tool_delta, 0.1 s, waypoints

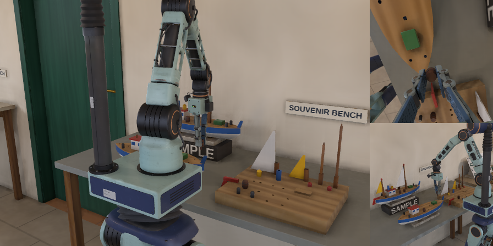R 60 476 1476, 1 100 0, 57 0 82, 23. Base. Camera 609, 0 26 97, 100 1 0

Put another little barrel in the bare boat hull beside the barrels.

R578507499500501501490 B500500500
